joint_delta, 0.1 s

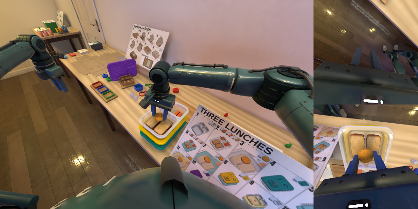R joints 88 9 -94 86 89 -85 -82, 447 29 174, 0 0 -100, 36 93 0, 43. L joints 86 56 -80 50 84 -94 -24, 536 525 220, 0 1 -100, -31 -95 0, 25. Torso joints 445. Base. Head 6 45. Camera 111 8 576, 71 7 -70, 10 -100 0

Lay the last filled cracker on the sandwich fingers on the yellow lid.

R491499495501492507503497 L500500500499500500500500 B500500500
